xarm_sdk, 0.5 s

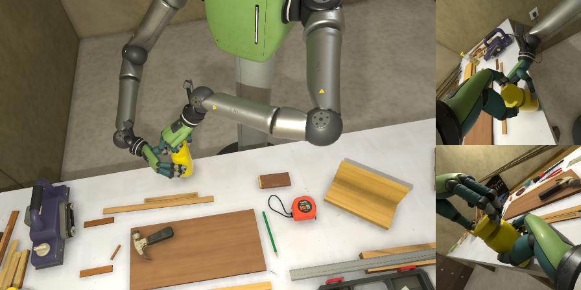R 455 -46 78, -62 76 -21, 77 63 0, 65, tips 15 9 125, 21 91 128, 4 87 126, -13 87 122, -28 90 109. L 456 -43 149, 0 0 -100, -78 63 0, 51, tips 16 -13 124, 23 -79 125, 6 -78 125, -10 -43 56, -22 -41 51. Camera 879 439 1019, -46 -35 -82, -51 86 -7
right.set_servo_cartesian([455.3, -45.6, 78.0, 179.0, -78.1, 130.2])
right.set_gripper_position(573)
right.move_thumb(14.8, 8.8, 124.5)
right.move_index(21.1, 90.5, 128.2)
right.move_middle(4.2, 86.7, 125.7)
right.move_ring(-12.5, 87.3, 122.0)
right.move_little(-28.0, 90.0, 108.8)
left.set_servo_cartesian([455.6, -43.3, 149.3, 179.9, -0.3, -129.0])
left.set_gripper_position(449)
left.move_thumb(15.6, -12.8, 124.1)
left.move_index(23.3, -79.0, 125.2)
left.move_middle(5.9, -77.9, 125.3)
left.move_ring(-9.9, -42.8, 56.1)
left.move_little(-21.8, -41.5, 50.8)

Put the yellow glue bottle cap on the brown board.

right.set_servo_cartesian([455.3, -45.0, 77.8, 179.9, -78.1, 129.3])
right.set_gripper_position(440)
right.move_thumb(17.4, 52.1, 113.5)
right.move_index(21.1, 81.7, 128.1)
right.move_middle(4.0, 69.7, 122.2)
right.move_ring(-12.4, 82.5, 121.8)
left.set_servo_cartesian([454.6, -43.1, 148.8, 179.9, -0.1, -89.0])
left.set_gripper_position(318)
left.move_thumb(17.3, -31.5, 121.4)
left.move_index(22.8, -69.8, 124.2)
left.move_middle(6.0, -68.8, 123.2)
left.move_ring(-10.1, -42.7, 56.0)
left.move_little(-21.1, -40.6, 51.5)
